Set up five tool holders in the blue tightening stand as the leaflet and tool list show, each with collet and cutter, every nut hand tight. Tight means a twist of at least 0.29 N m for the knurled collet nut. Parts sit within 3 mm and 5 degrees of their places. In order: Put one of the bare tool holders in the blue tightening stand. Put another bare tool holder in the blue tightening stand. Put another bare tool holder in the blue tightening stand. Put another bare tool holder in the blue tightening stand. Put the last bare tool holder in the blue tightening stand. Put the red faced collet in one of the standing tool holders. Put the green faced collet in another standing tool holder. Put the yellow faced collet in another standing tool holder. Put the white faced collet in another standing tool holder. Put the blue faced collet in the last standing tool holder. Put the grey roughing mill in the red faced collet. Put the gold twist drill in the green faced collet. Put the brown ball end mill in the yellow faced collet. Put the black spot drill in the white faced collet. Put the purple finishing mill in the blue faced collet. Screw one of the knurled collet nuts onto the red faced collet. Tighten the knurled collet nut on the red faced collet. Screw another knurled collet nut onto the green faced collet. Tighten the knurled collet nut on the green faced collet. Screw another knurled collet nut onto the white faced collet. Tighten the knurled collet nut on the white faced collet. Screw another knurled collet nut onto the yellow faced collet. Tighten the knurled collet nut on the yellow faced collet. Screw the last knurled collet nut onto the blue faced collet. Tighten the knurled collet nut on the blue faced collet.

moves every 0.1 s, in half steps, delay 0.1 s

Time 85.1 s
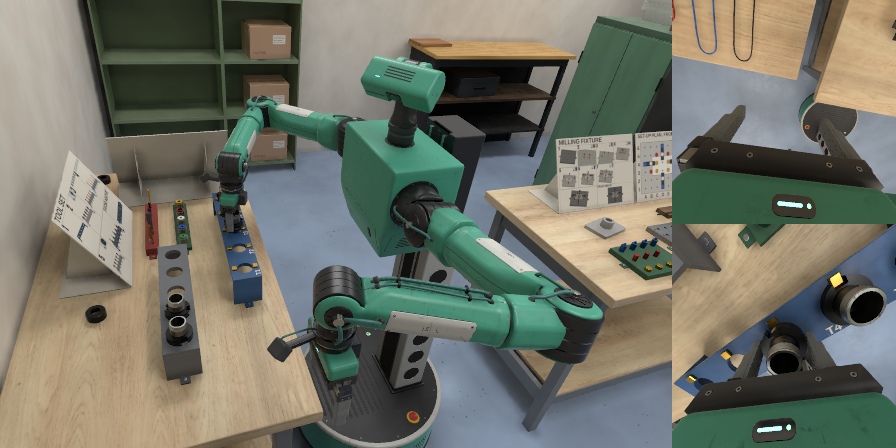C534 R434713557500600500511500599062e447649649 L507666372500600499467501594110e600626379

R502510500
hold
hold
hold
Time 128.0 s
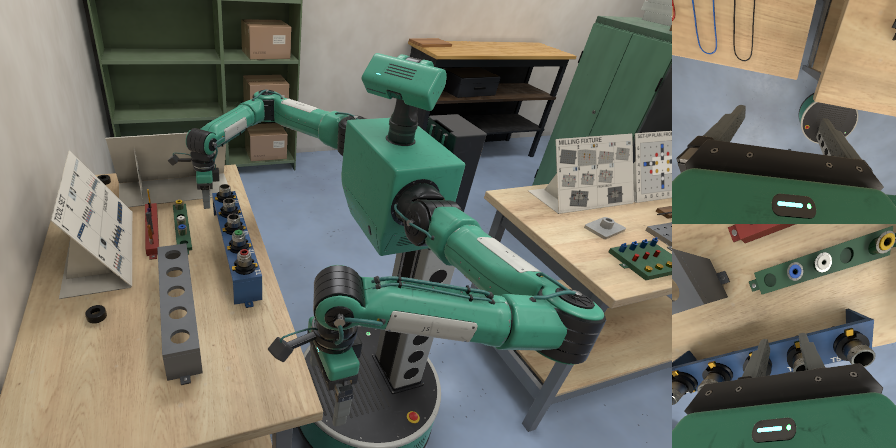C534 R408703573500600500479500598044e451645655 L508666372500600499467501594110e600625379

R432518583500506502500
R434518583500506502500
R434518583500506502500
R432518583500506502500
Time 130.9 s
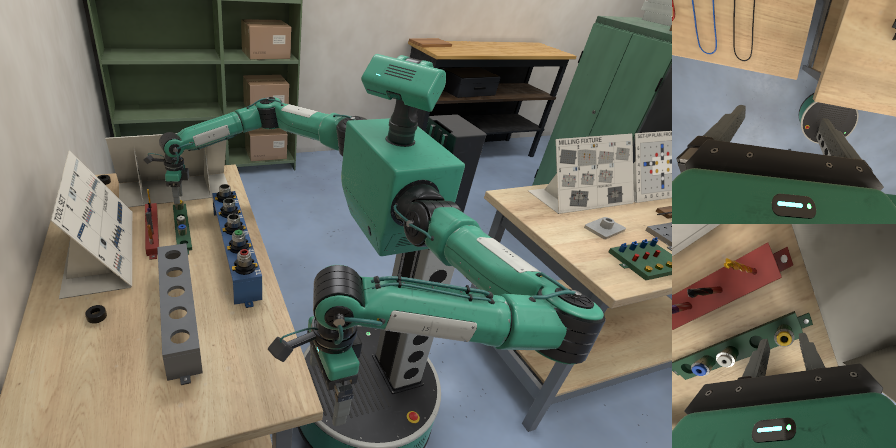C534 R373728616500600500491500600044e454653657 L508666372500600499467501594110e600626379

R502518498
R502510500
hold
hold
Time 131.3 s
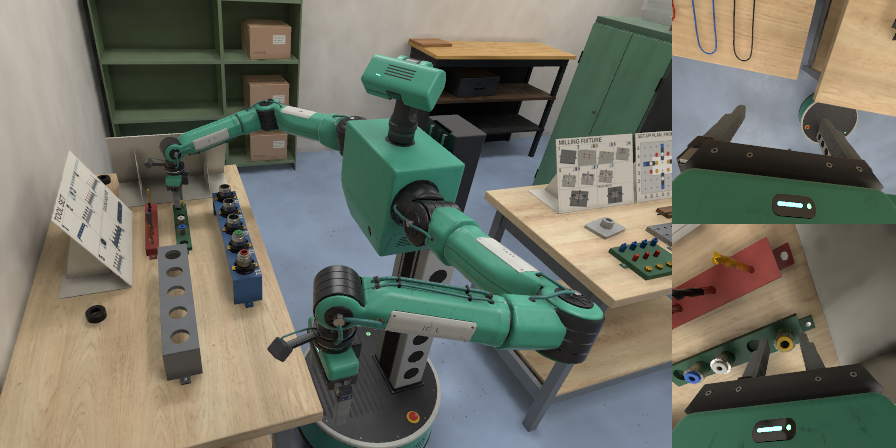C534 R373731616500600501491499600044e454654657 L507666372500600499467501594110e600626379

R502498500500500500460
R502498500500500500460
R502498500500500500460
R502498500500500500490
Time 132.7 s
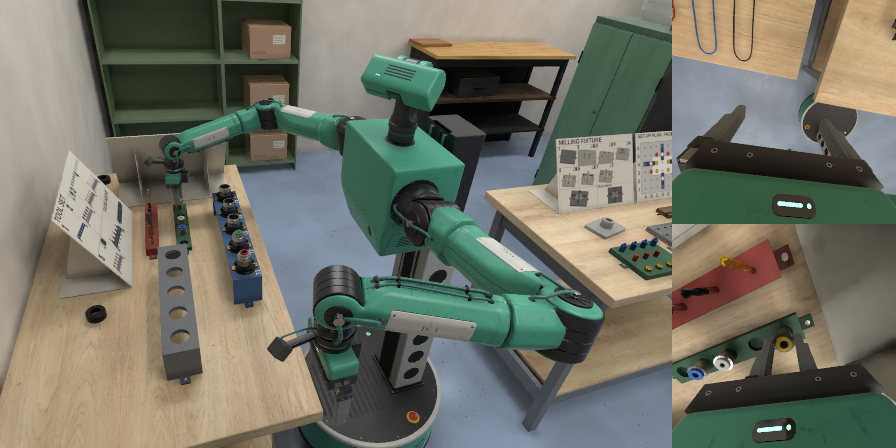C534 R373728615500600501491499600031e454653657 L507666372500600499467501594110e600626379

R534414470500494500500
R552428453500492500500
R565446441500492500500e507480510
R571458436498494498500e509482510
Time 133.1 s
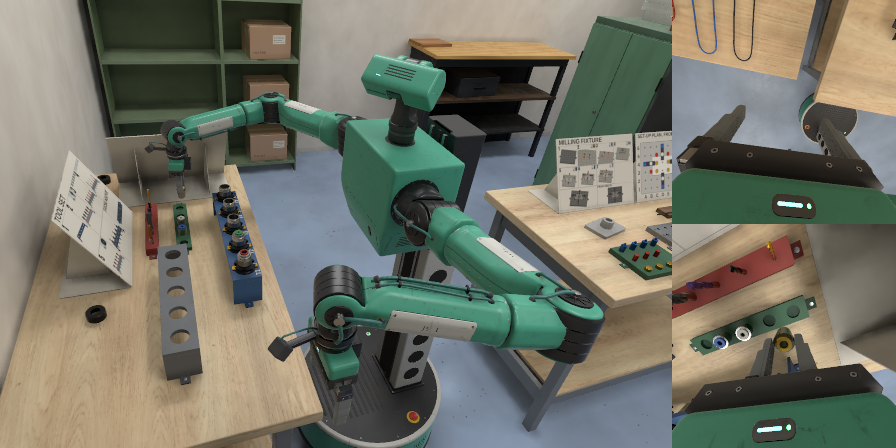C534 R379712609500600501486499599031e457648660 L508666372500600499467501594110e600626379

R576464432498494498500
R576466432500494498500
R576466432500494500500
R576464432500492500500
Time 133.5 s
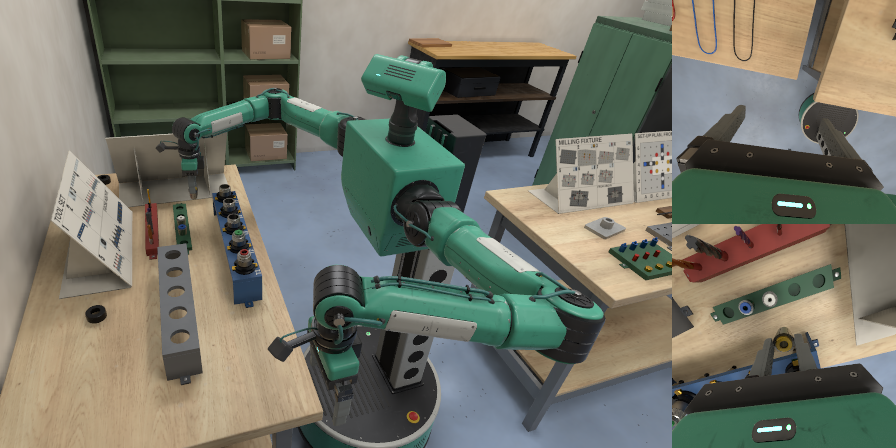C534 R395704595500600501482499598031e458645662 L508666372500600499467501594110e599625379

R576464432498492498500
R576466432498494498500
R574466432500494500500e475488477
R576466432500492498500e475484473
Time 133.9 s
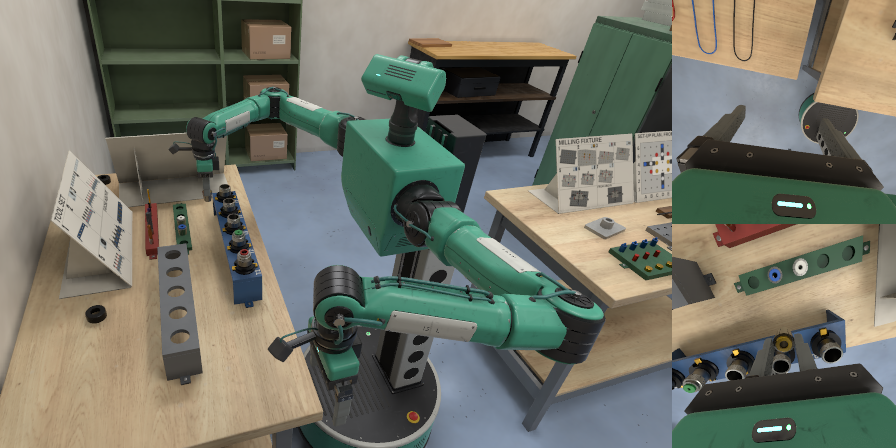C534 R410696580500600500477500597031e456644660 L508666372500600499467501594110e599625379

R576466432500492498500
R573468434500494500500
R567480437498494500500
R559496447498494498500
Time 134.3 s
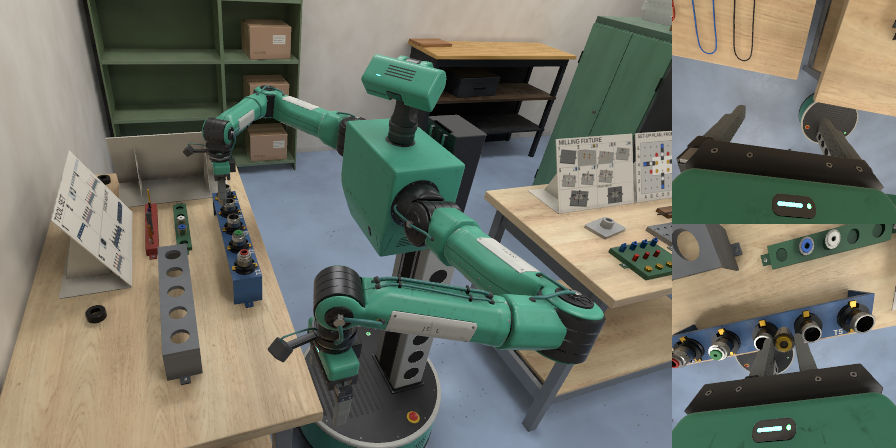C534 R426689565500600501472499596031e451641654 L508666372500600499467501594110e599625379

R538512468
R517522489500498500500
R504522500
R502514502
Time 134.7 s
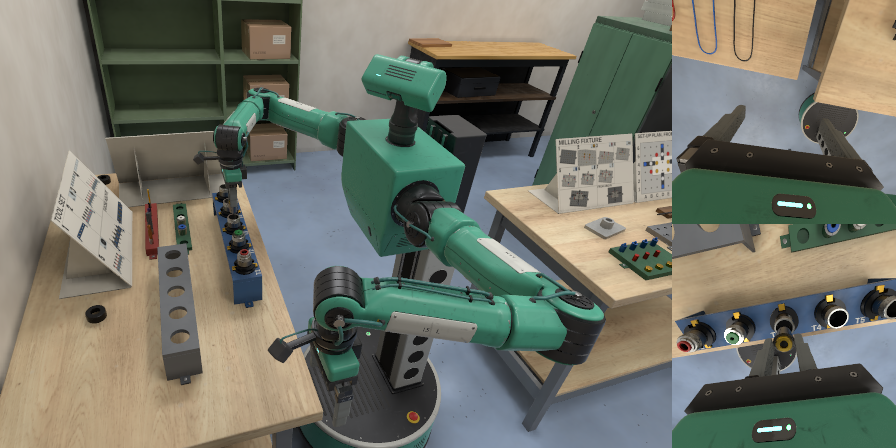C534 R434691557500600501469499595031e447642649 L508666372500600499467501594110e599625379

R502506502
R502502502
hold
hold
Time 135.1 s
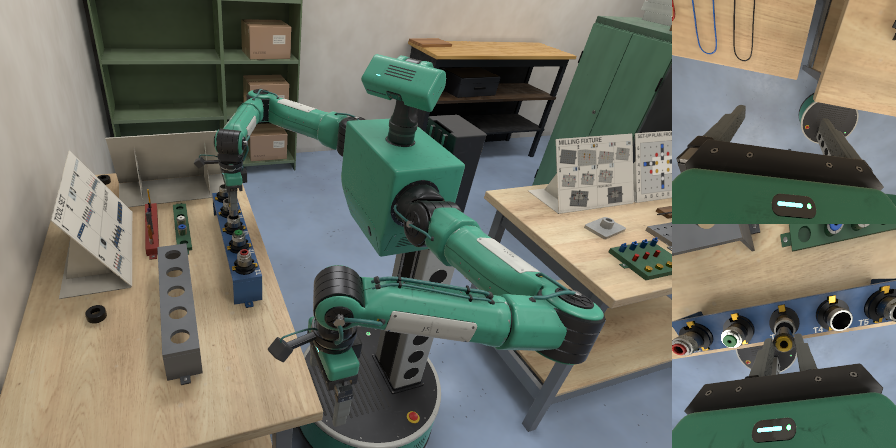C534 R434694557500600501468499595031e447643649 L508666372500600499467501594110e599626379

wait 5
R500498504
hold
hold
hold
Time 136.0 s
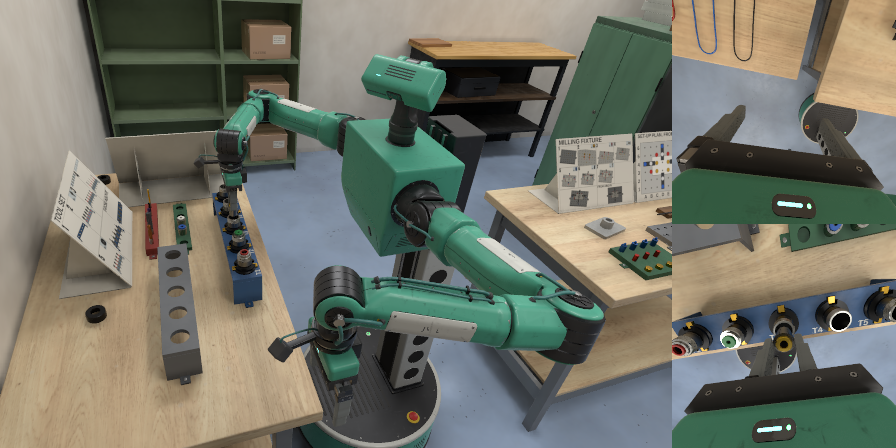C534 R434694557500600501469499595031e447643649 L508666372500600499467501594110e599626379

R502508502498500500500
R502518504
R500532504
R500540502e500510502
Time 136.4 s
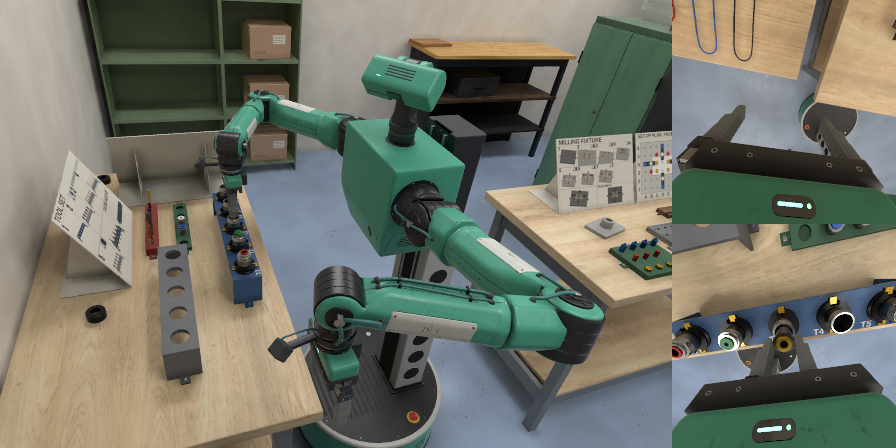C534 R434697557500600500469500595031e447644649 L508666372500600499467501594110e599626379

R502534500
R502520500
R502510502
hold
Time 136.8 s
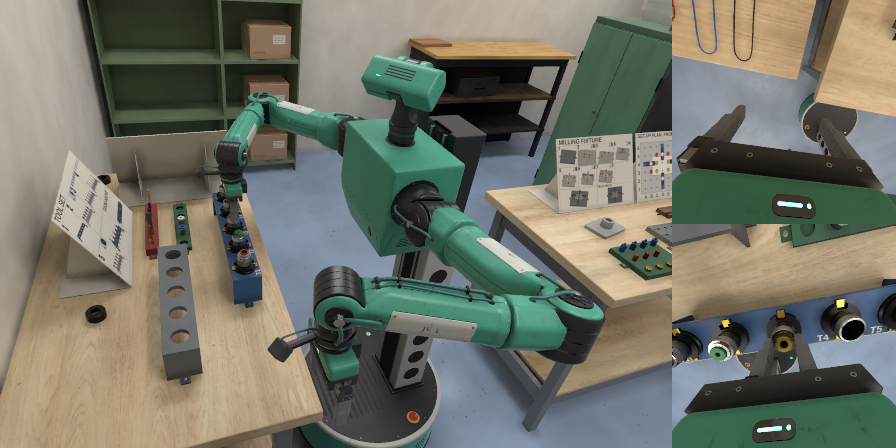C534 R434704557500600500468500595031e447646649 L508666372500600499467501594110e599626379

hold
hold
R500500502500500500513
hold
R502500502
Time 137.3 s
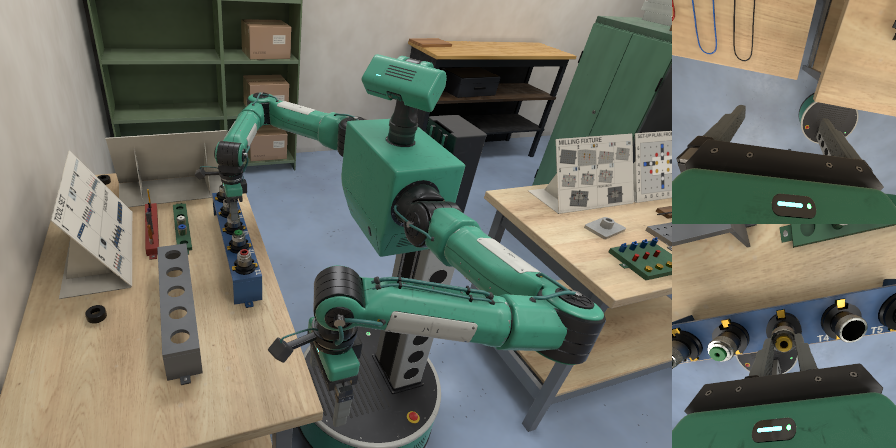C534 R434704557500600500469500595041e447646649 L508666372500600499467501594110e599626379

hold
R502490502
R502474502
R485462511
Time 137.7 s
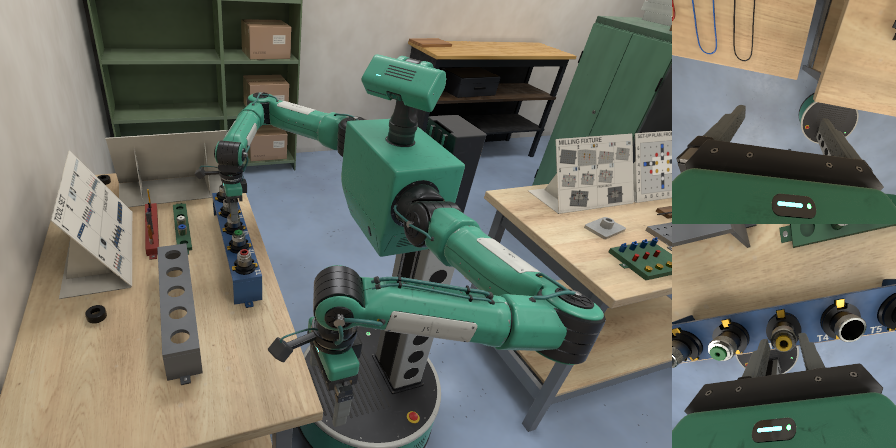C534 R434702557500600500469500595044e447646649 L508666372500600499467501594110e599626379

R461460528
R436480543
R419510550
R411530554
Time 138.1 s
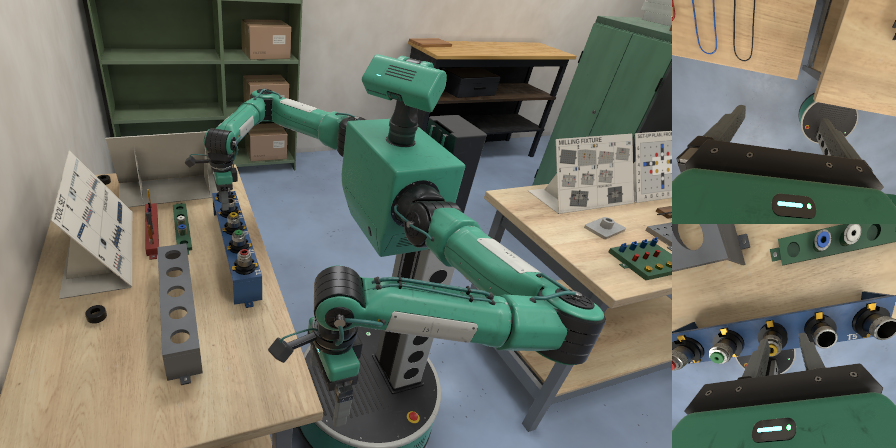C534 R424697563500600500468500595044e449644652 L508666372500600499467501594110e599626379

R409536555
R411534556e504506504
R411534556e500502500
R409536555
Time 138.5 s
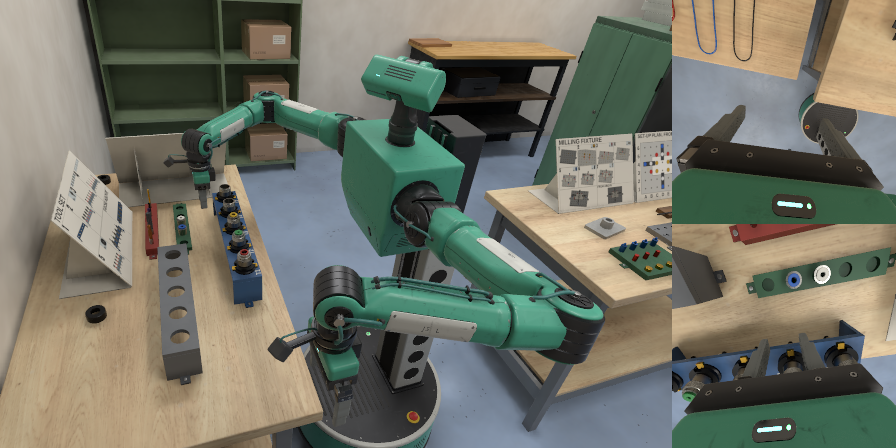C534 R404704575501600500468500595044e452646655 L508666372500600499467501594110e599626379

R409538555
R421550550
R436566541
R459568526500498502500
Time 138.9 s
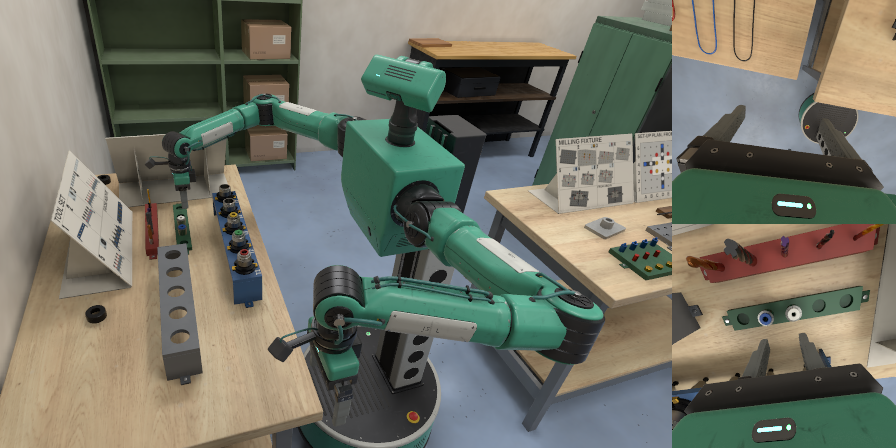C534 R386714586501600500469501595044e450648653 L508666372500600499467501594110e599626379

R481556513
R496538504
R500524500
R500512500
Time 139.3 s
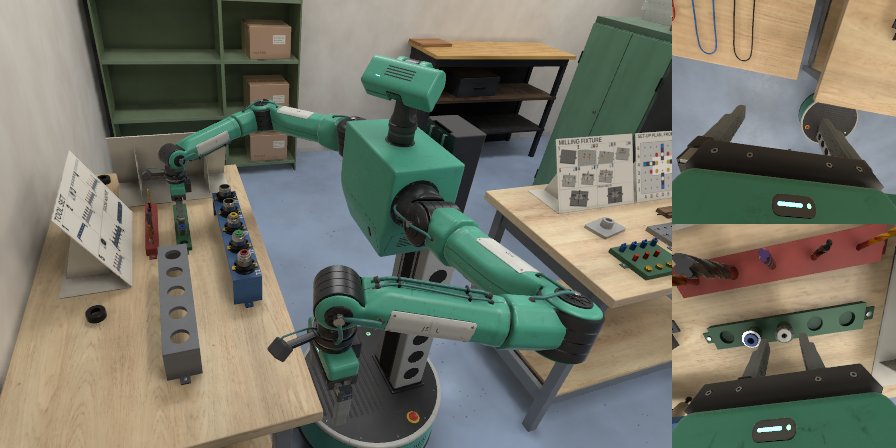C534 R382725589500600500468500595044e449653651 L508666372500600499467501594110e599626379

R502506500
hold
hold
hold
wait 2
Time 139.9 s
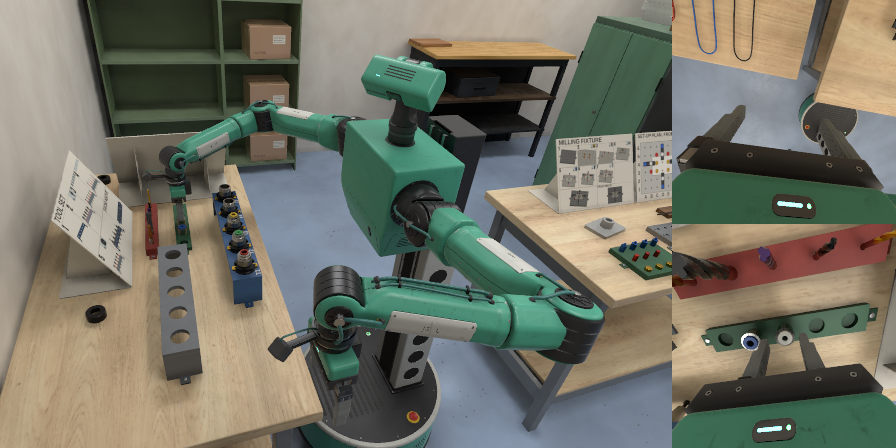C534 R382727589500600500468500595044e449653651 L508666372500600499467501594110e599626379

hold
R502510504
R502520504
R502522504
R500516502
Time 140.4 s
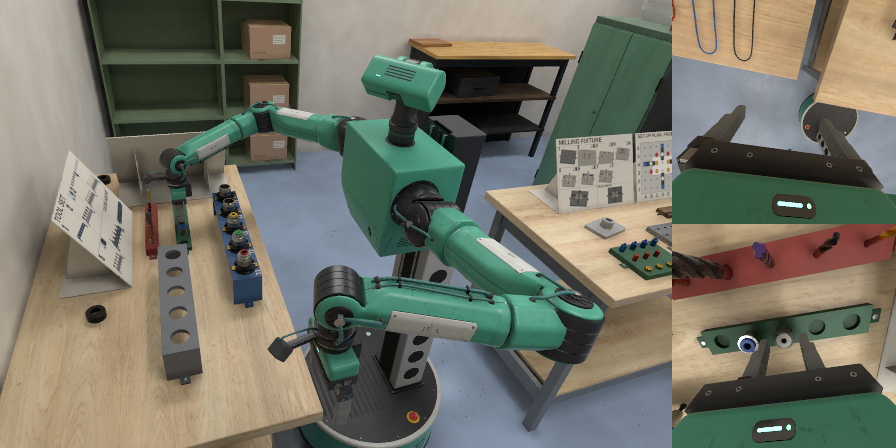C534 R382730589500600500468500595044e449654651 L508666372500600499467501594110e599626379

R500508500
R502502500
hold
R502498502500500498460
R502498502500500498460
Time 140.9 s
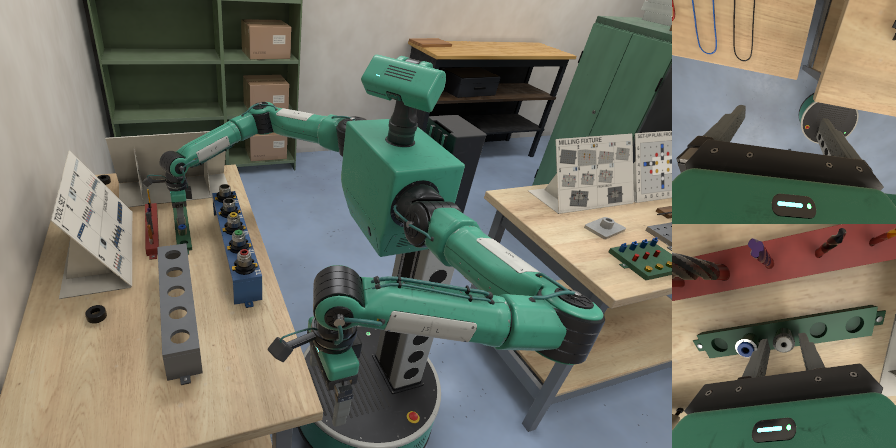C534 R381731589500600500468500595044e449655650 L508666372500600499467501594110e599626379

R502498500500500500460
R502500500500500502490
R502500500500500500490
R502500502500500500490
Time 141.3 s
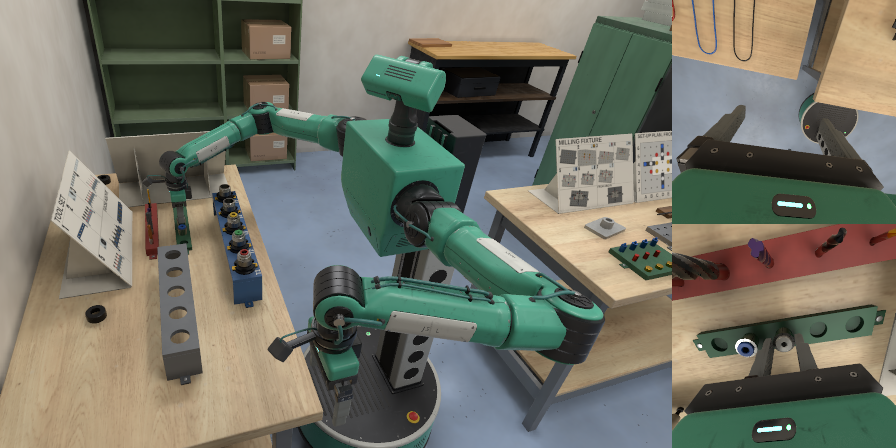C534 R381731589500600500468500595032e449655650 L508666372500600499467501594110e599626379

hold
hold
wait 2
R502484502
R502466502
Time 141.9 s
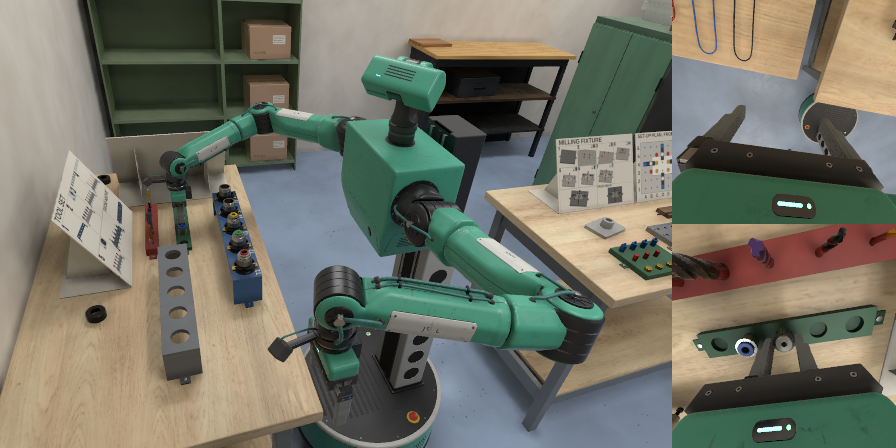C534 R382731589500600500468500595032e449655650 L508666372500600499467501594110e599626379

R504434498
R512410499
R528400495e507462514
R546404492
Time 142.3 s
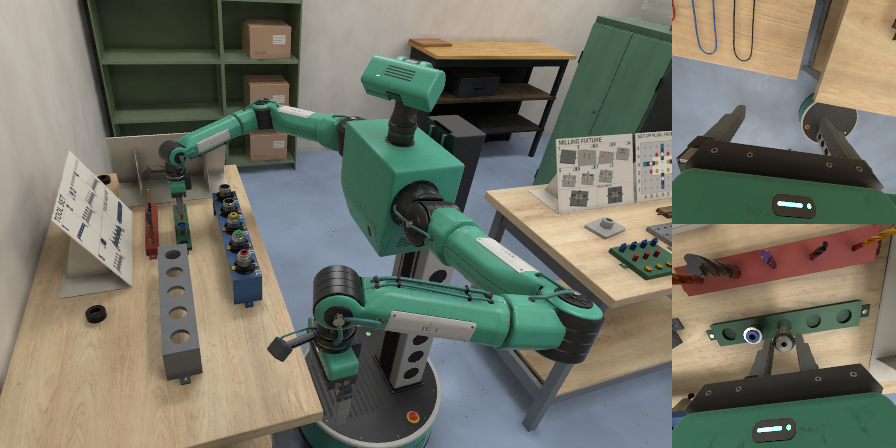C534 R383719589500600500468500595032e450651652 L507666372500600499467501594110e600626379

R565416491
R577430488
R587440486
R593448485
